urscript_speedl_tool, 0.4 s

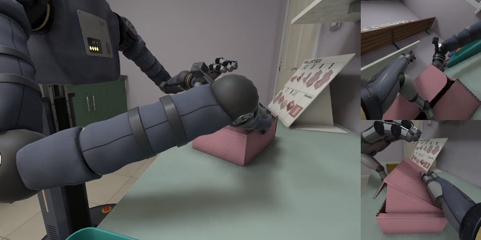R 143 153 445, -6 77 63, 83 -31 46, 32, tips 54 101 79, 27 143 97, 4 153 102, -18 145 98, -32 99 105. L 105 73 489, 43 58 -69, -13 80 59, 96, tips 15 36 106, 21 -130 106, 4 -130 108, -12 -131 104, -30 -124 85. Base. Camera 1011, 0 27 96, 100 -1 0

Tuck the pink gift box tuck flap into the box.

speedl(in_tool([-0.001, 0.000, 0.001, 0.00, 0.02, 0.01]), a=5) # right
rq_move(171) # right
set_thumb([0.000, 0.000, 0.000]) # right
set_index([0.000, 0.000, 0.000]) # right
set_middle([0.000, 0.000, 0.000]) # right
set_ring([0.000, 0.000, 0.000]) # right
set_little([-0.001, 0.025, -0.014]) # right
speedl(in_tool([-0.004, -0.013, -0.001, 0.00, 0.00, 0.00]), a=5) # left
rq_move(0) # left
set_thumb([0.003, 0.000, 0.001]) # left
set_index([0.000, 0.000, 0.000]) # left
set_middle([0.000, 0.000, 0.000]) # left
set_ring([0.000, 0.000, 0.000]) # left
set_little([0.000, 0.000, 0.000]) # left
set_base([0.000, 0.000, 0.000])
